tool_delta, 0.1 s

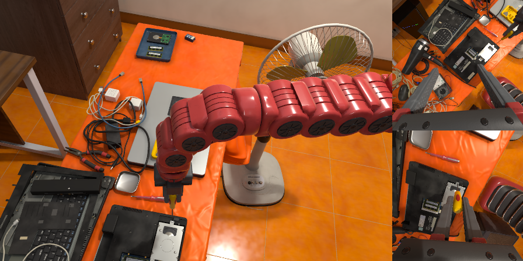R -8 715 324, 0 100 -2, 100 0 8, 18. L -107 503 55, -26 90 35, 79 -1 61, 80. Camera 902, 6 80 60, 100 -7 0

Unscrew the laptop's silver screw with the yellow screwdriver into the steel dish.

R499501500501500585483 L500500500500500500500
